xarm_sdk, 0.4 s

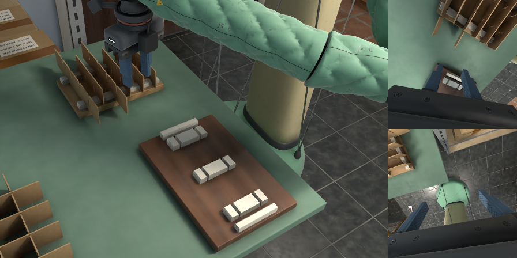R 420 -82 239, 0 0 -100, 0 -100 0, 110. L 604 312 148, 0 0 -100, -94 -33 0, 40. Camera 887 974 696, -39 -60 -70, -87 50 6
right.set_servo_cartesian([420.1, -81.8, 239.0, 179.9, 0.1, 0.0])
right.set_gripper_position(850)
left.set_servo_cartesian([603.6, 312.2, 148.2, 180.0, 0.3, -70.6])
left.set_gripper_position(307)

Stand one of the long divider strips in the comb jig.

right.set_servo_cartesian([419.8, -81.6, 239.1, 179.9, 0.1, 0.0])
left.set_servo_cartesian([612.9, 227.0, 133.2, 179.9, 0.0, -78.8])
left.set_gripper_position(238)
